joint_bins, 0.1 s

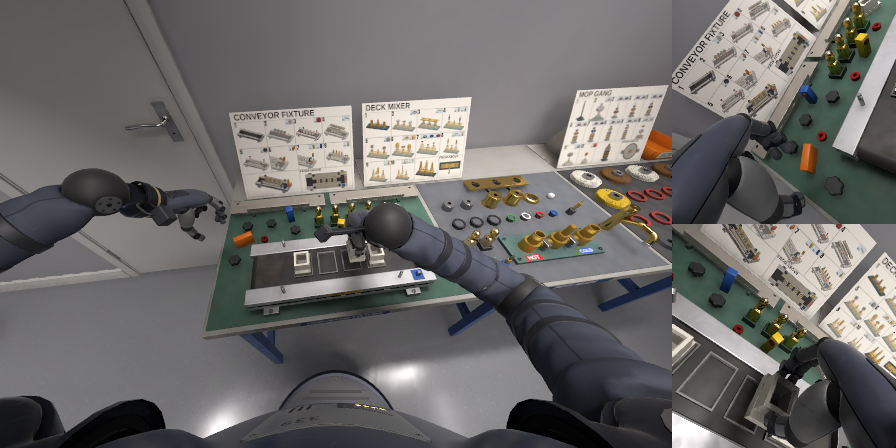R joints 44 25 -56 127 24 -104 59, 453 -50 133, 0 1 -100, 99 14 0, 36, tips 15 21 124, 24 72 126, 6 72 125, -10 42 56, -22 41 51. L joints 54 81 -57 121 74 -55 17, 477 311 171, 0 0 -100, -91 42 0, 46, tips 15 -16 124, 24 -77 125, 7 -77 125, -10 -41 66, -21 -39 59. Torso joints 697. Base. Head 0 50. Camera 128 1 601, 64 0 -77, 0 -100 0

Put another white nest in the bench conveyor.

126 127 126 126 125 130 129 56 128 128 128 128 128 128 128 128 128 128 128 128 128 128 128 128 128 128 128 128 128 128 122 128 128 128 128 128 128 128 128 128 128 128 128 128 128 128 128 128 128 128 128 128
